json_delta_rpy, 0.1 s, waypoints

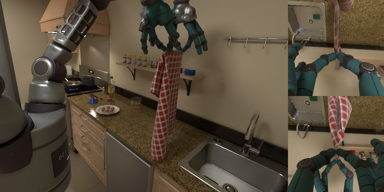R 656 213 679, 44 47 -77, -75 67 -2, 0, tips 0 -16 232, 37 125 232, 0 12 235, -37 124 232. L 769 339 682, 21 20 -96, -74 67 -2, 0, tips 0 18 231, 37 -125 232, 0 -8 234, -37 -124 232. Camera 541 -620 669, 2 95 -31, 100 0 7

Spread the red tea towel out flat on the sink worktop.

{"right": {"position": {"x": -27.4, "y": 26.6, "z": -42.2}, "rotation": {"roll": -0.1, "pitch": 0.0, "yaw": 0.5}, "thumb": {"thumb_x": 0.0, "thumb_y": 11.6, "thumb_z": -4.0}, "index": {"index_x": 0.0, "index_y": 0.1, "index_z": -0.1}, "middle": {"middle_x": 0.0, "middle_y": -18.4, "middle_z": -8.1}, "ring": {"ring_x": 0.0, "ring_y": 1.1, "ring_z": -0.2}}, "left": {"position": {"x": -23.1, "y": 21.9, "z": -44.0}, "rotation": {"roll": -0.1, "pitch": 0.0, "yaw": 0.4}, "thumb": {"thumb_x": 0.0, "thumb_y": -8.7, "thumb_z": -3.7}, "index": {"index_x": 0.0, "index_y": -0.7, "index_z": -0.9}, "middle": {"middle_x": 0.0, "middle_y": 14.8, "middle_z": -6.9}, "ring": {"ring_x": 0.0, "ring_y": -0.6, "ring_z": -0.8}}}
